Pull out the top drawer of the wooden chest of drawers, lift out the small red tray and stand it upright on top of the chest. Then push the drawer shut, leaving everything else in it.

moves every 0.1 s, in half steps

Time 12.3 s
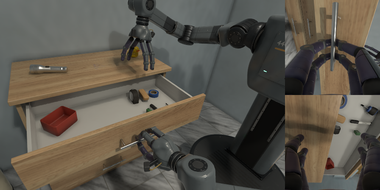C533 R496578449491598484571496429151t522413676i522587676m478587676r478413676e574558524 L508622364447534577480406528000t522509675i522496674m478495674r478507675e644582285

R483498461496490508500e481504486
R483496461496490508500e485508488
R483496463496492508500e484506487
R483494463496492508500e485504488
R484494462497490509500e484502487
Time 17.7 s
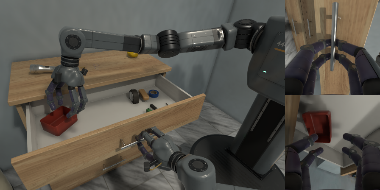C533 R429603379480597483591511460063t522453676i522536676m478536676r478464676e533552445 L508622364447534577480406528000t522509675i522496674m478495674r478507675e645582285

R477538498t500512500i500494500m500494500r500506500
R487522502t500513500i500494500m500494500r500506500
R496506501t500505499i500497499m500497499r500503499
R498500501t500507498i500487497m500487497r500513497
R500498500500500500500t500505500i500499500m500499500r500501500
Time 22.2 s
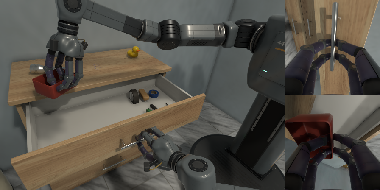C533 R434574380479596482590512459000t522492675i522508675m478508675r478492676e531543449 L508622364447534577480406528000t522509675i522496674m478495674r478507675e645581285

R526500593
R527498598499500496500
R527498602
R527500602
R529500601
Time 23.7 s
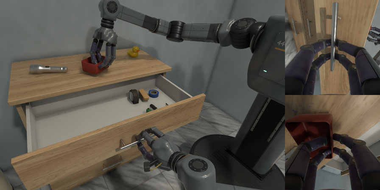C533 R453583445483597481591508459000t522492675i522508675m478508675r478492676e553550507 L508622364447534577480406528000t522509675i522496674m478495674r478507675e645582285

R502520499
hold
R502502499
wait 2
Rt500510495i500485493m500484492r500516492
Rt500501500i500499500m500499500r500501500
Rt500499500i500501500m500501500r500499500
Rt500498500i500503500m500503500r500498500
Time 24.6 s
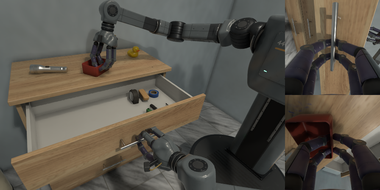C533 R453586445483597481591508459000t522490676i522509676m478509676r478490676e553550508 L508622364447534577480406528000t522509675i522496674m478495674r478507675e644582285

Rt500497499i500503499m500503499r500497499
Rt500492500i500508500m500509500r500492500
Rt500484500i500516500m500516500r500484500
Rt500487501r500487501
Rr500492500
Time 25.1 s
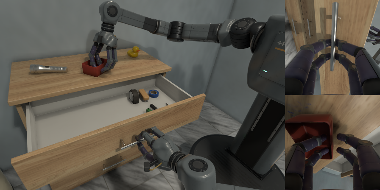C533 R453586445483597481591508459029t522475676i522523675m478523675r478476676e553550508 L508622364447534577480406528000t522509675i522496674m478495674r478507675e645582285

Ri500503501
R502488499
R502470499
R502448499
R502432499
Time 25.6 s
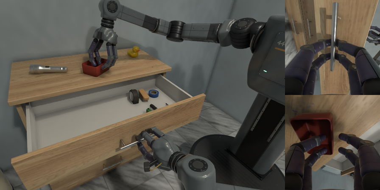C533 R453580445483597481591508459034t522473676i522526676m478526676r478474676e552550507 L508622364447534577480406528000t522509675i522496674m478495674r478507675e645582285

R502418499
R502408499
R500406500500500500500
R501416497
R502442499
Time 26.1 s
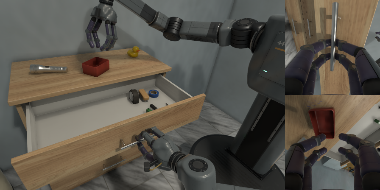C533 R453557446483597480591508459034t522473676i522526676m478526676r478474676e547545500 L508622364447534577480406528000t522509675i522496674m478495674r478507675e645582285

R502474499
R502494499
hold
hold
L496498501
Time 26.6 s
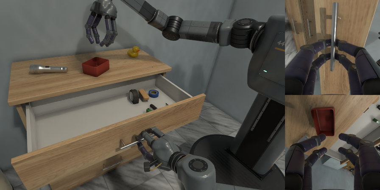C533 R453554446483597481591508459034t522473676i522526676m478526676r478474676e546544499 L508622364447534577480406528000t522509675i522496674m478495674r478507675e645582285

L487498513
L482498524
L479500533
R500500500 L472500545r500472484
R498500501 L461500567
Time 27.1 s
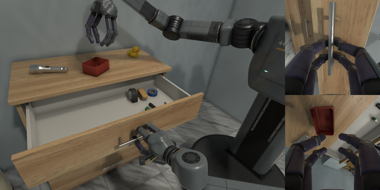C533 R453553444483597481591508459034t522473676i522526676m478526676r478474676e546544499 L503622370446534577480406528000t522508675i522495674m478494674r478506674e640582288

R496504505 L450502584
L444502590e436498548
L444500593
R500500500 L446500589
R499500498 L448500588
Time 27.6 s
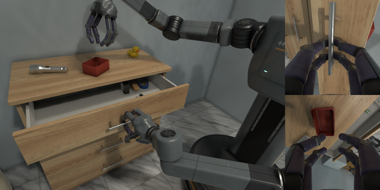C533 R453553445483597481591508459034t522473676i522526676m478526676r478474676e546544499 L490622392446534577480406528000t522508675i522495674m478494674r478506674e625582301

L448500588
L446500589
L446500591
L446502589
L448502588
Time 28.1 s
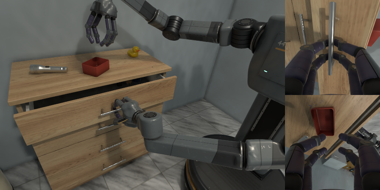C533 R453553445483597481591508459034t522473676i522526676m478526676r478474676e546544499 L477622413446534577481406528000t522508675i522495674m478494674r478507674e611582321

L454500579
L461500567
L471500553
L476500543
L481500537
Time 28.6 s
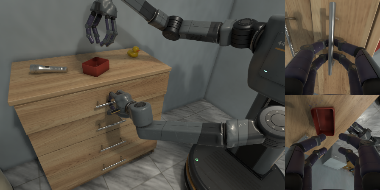C533 R453553445483597481591508459034t522473676i522526676m478526676r478474676e546544499 L469622426446534577480406528000t522508675i522495674m478494674r478506674e604579341

L483500533
hold
L494500513
hold
hold
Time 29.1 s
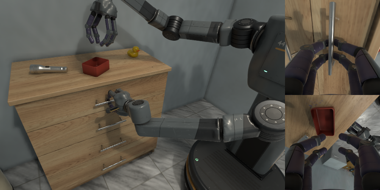C533 R453553445483597481591508459034t522473676i522526676m478526676r478474676e546544499 L468622429446534577480406528000t522508675i522495674m478494674r478506674e603578346

L502500503t500481490r500473485
L507500496t500490494i500514492m500516492r500484491
L509500492t500507499i500492499m500494499r500505498
L508500490t500518501i500477502m500478502r500520501
R502498499 L509500484i500476503m500477503r500521502
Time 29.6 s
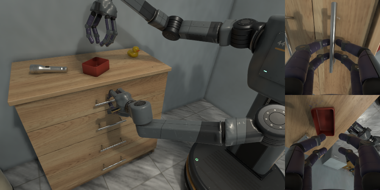C533 R453553445483597481591508459034t522473676i522526676m478526676r478474676e546544499 L469622427446534577480406528019t522521675i522482674m478482675r478518675e603579342

L513498479t500514501
L519496468t500506500
L527494458
L536492445
L540492437e531500417
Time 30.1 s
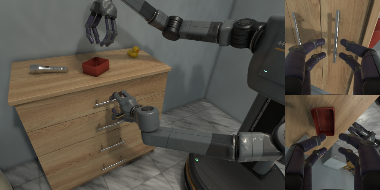C533 R453553445483597481591508459034t522473676i522526676m478526676r478474676e546544499 L476621416445534576480406528039t522529676i522471676m478471676r478529676e608581327

R502500499 L538492438
L532492447
L521496470
hold
hold
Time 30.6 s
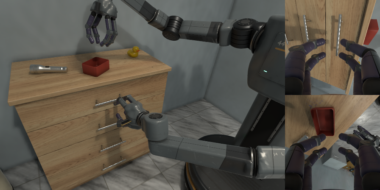C533 R453553445483597481591508459034t522473676i522526676m478526676r478474676e546544499 L482620406446534577480406528039t522529676i522471676m478471676r478529676e614581314

hold
hold
hold
hold
hold
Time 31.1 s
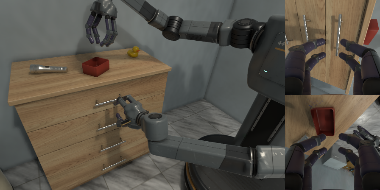C533 R453554445483597481591508459034t522473676i522526676m478526676r478474676e546544499 L482620406446534577480406528039t522529676i522471676m478471676r478529676e614581314

hold
hold
hold
hold
hold
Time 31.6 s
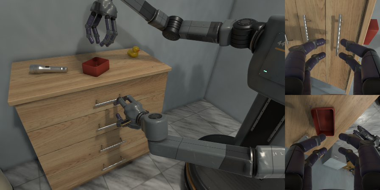C533 R453553445483597481591508459034t522473676i522526676m478526676r478474676e546544499 L482620406446534577480406528039t522529676i522471676m478471676r478529676e614581314

done
